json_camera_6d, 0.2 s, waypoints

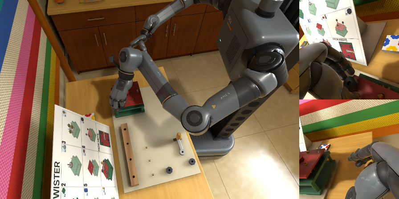R -66 -219 994, 11 99 7, -99 12 -7, 96, tips 17 -13 122, 29 106 123, 6 107 125, -18 107 121. L -138 13 837, -2 54 84, 38 -77 51, 33, tips 17 -22 123, 26 -72 125, 6 -72 125, -13 -40 67. Base. Camera 827, 2 -55 -84
{"right": {"position": [-0.066, -0.219, 0.994], "rotation": [0.075, 0.060, -0.995, -0.991, 0.117, -0.068], "gripper": 0.096, "thumb": [0.017, -0.013, 0.122], "index": [0.029, 0.106, 0.123], "middle": [0.006, 0.107, 0.125], "ring": [-0.018, 0.107, 0.121]}, "left": {"position": [-0.138, 0.013, 0.837], "rotation": [-0.923, -0.333, 0.191, 0.384, -0.769, 0.511], "gripper": 0.033, "thumb": [0.017, -0.022, 0.123], "index": [0.026, -0.072, 0.125], "middle": [0.006, -0.072, 0.125], "ring": [-0.013, -0.040, 0.067]}, "base": [0.000, 0.000, 0.000]}

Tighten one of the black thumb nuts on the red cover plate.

{"right": {"position": [-0.066, -0.218, 0.994], "rotation": [0.075, 0.060, -0.995, -0.991, 0.117, -0.068], "gripper": 0.096, "thumb": [0.017, -0.013, 0.122], "index": [0.029, 0.106, 0.124], "middle": [0.006, 0.107, 0.125], "ring": [-0.018, 0.107, 0.121]}, "left": {"position": [-0.138, 0.013, 0.837], "rotation": [-0.922, -0.335, 0.195, 0.387, -0.768, 0.510], "gripper": 0.033, "thumb": [0.017, -0.022, 0.124], "index": [0.025, -0.072, 0.125], "middle": [0.006, -0.072, 0.125], "ring": [-0.013, -0.040, 0.066]}, "base": [0.000, 0.000, 0.000]}
